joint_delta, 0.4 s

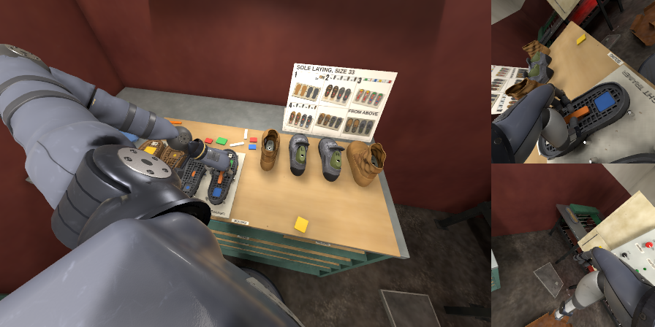R joints 71 91 -46 127 73 -90 58, 422 -421 364, 0 0 -100, 91 -42 0, 96, tips 15 -12 123, 21 106 124, 4 106 125, -13 107 122, -28 104 102. L joints 37 102 -86 123 115 -11 -69, 307 381 60, 11 7 -99, -60 80 -1, 3, tips 17 -33 107, 18 -57 109, 6 -45 63, -10 -43 56, -22 -41 51. Torso joints 801. Base. Head 45 53. Camera 102 52 643, 42 42 -80, 70 -71 0

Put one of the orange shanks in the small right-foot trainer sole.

Rt500500500 L496492489495499525491497t501492496i501509495r500500500l500500500 B500500500
